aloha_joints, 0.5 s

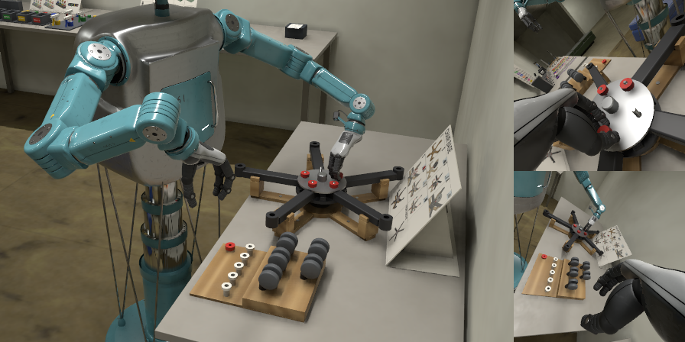R joints 61 57 -31 85 99 -96 -51, 472 -345 370, 0 0 -100, 26 97 0, 46, tips 15 16 125, 23 77 125, 6 77 126. L joints 36 59 -48 77 106 -70 -89, 408 360 108, -1 -1 -100, -6 100 -1, 15, tips 28 -29 124, 25 -57 125, 5 -60 125. Torso joints 389. Base. Camera 1126 -1109 941, -51 73 -46, 81 58 2
[0.632, 1.032, -0.830, 1.341, 1.844, -1.215, -1.548, 0.16, 0.028, -0.029, 0.124, 0.025, -0.057, 0.125, 0.005, -0.060, 0.125, 1.065, 0.987, -0.544, 1.486, 1.735, -1.677, -0.899, 0.48, 0.015, 0.016, 0.125, 0.023, 0.077, 0.125, 0.006, 0.077, 0.126, 0.389, 0.000, 0.000, 0.000]

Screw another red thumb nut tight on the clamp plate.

[0.634, 1.031, -0.830, 1.340, 1.839, -1.211, -1.545, 0.44, 0.015, -0.016, 0.124, 0.024, -0.073, 0.125, 0.006, -0.072, 0.125, 1.064, 0.987, -0.544, 1.486, 1.735, -1.676, -0.899, 0.48, 0.015, 0.016, 0.125, 0.023, 0.077, 0.125, 0.006, 0.077, 0.126, 0.389, 0.000, 0.000, 0.000]
